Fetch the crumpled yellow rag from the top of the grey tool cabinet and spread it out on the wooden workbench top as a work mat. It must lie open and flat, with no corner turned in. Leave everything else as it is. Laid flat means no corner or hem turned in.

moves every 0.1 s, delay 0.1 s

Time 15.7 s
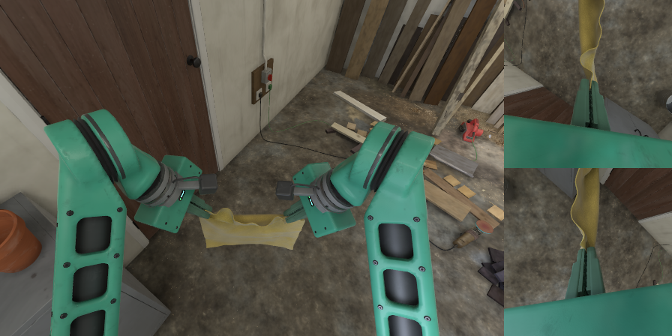C549 R517608307462591517472471592002e549604221 L479603308538591517471529409002e441602219 E500550

B495447412
B495447410
B495446410
B495446411
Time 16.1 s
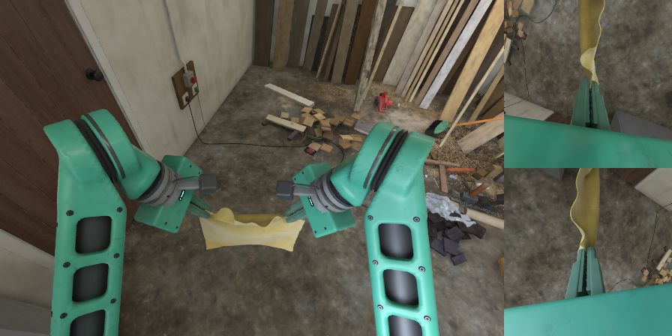C549 R517608308462591517472471592002e548604221 L479603308538591517471529409002e441602219 E500550

B495447411
B494447412
B495447412
B495447412
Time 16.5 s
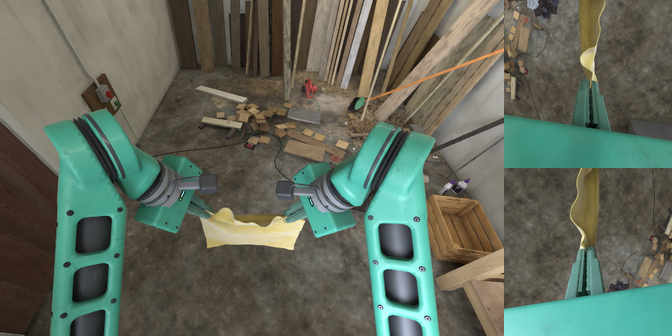C549 R517608307461591517472471592002e549604221 L479603308538591517471529409002e441602219 E500550

B495449414
B495449416
B495449416
B496450418
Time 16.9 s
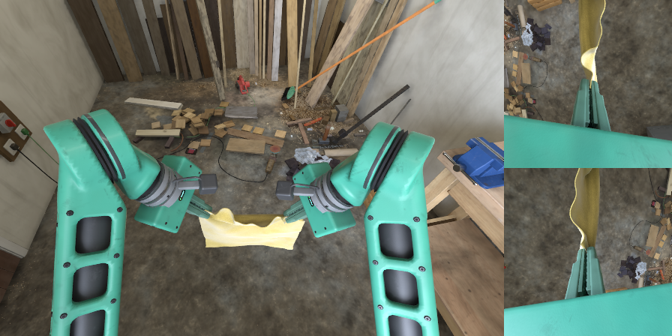C550 R517608307461591517472471592002e549604221 L479603308538591517471529409002e442602219 E500550

B496452420
B496454422
B496455424
B496456427
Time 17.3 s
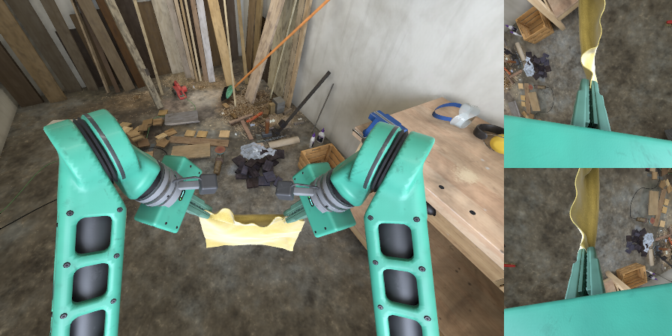C549 R517608307462591517472471592002e549604221 L479603308538591517471529409002e442602219 E500550

B497458431
B497460433
B497462436
B498464440
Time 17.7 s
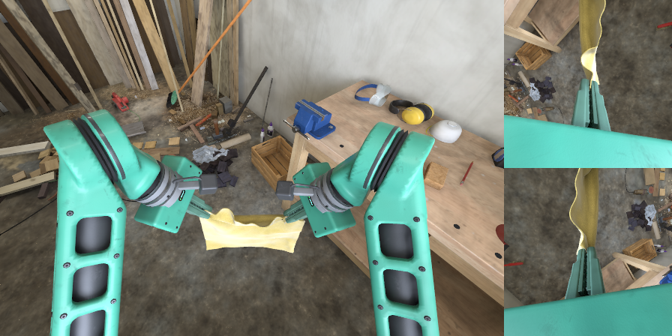C549 R517608307462591517472471592002e550604221 L479603308538591517471529409002e442602220 E500550

B498465443
B498467446
B498470451
B498473454
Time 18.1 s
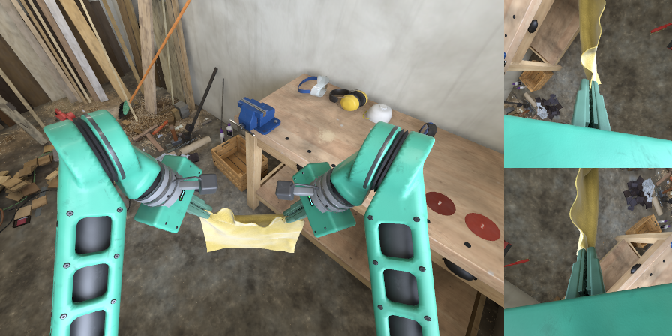C549 R517608307462591517472471592002e550604221 L479603308538591517471529409002e443602220 E500550

B499475459
B499478463
B499480466
B499482470
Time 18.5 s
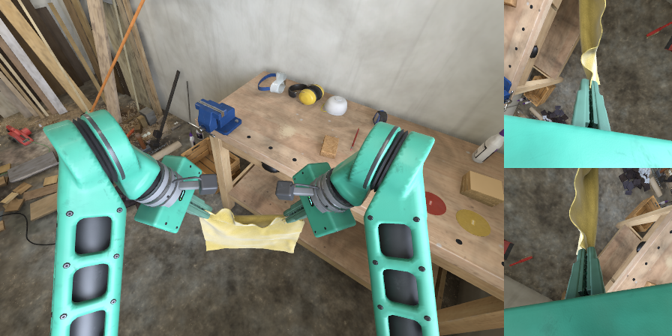C549 R517608307462591517472471592002e551604220 L479603308538591518471530409002e444602220 E500550

B500485475
B500488480
B500490484
B500493489
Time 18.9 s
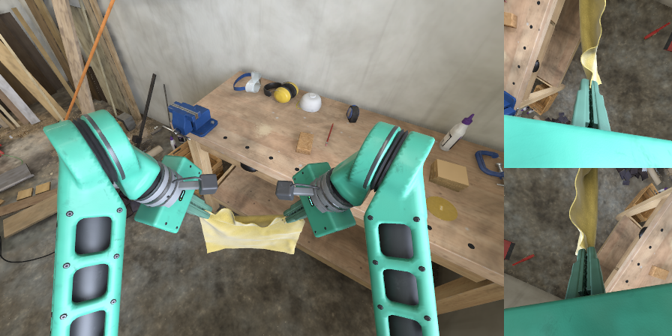C549 R517608307462591517472471592002e552604220 L479603308538591518471530409002e445602221 E500550

B500496493
hold
hold
hold
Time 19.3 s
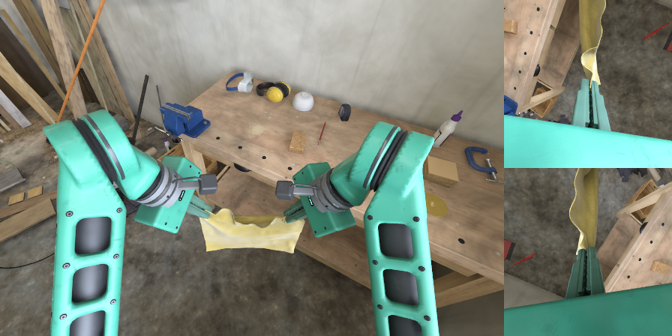C550 R517608307462591517472471592002e553604220 L479603308538591518472530409002e445602221 E500550

hold
B503501498
B507505496
B513509493
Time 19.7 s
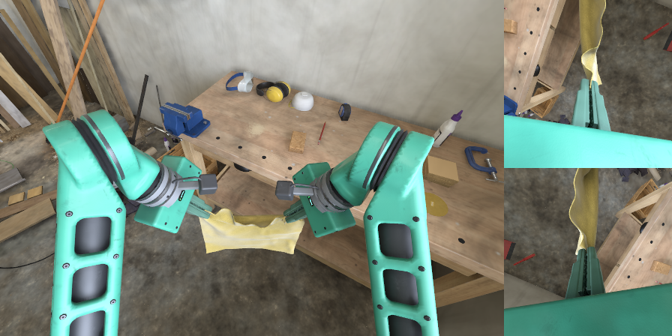C550 R517608307462591517472471592002e553604220 L479603307538591518472530409002e445602221 E500550

B518513491
B523516488
B528519486
B533522483
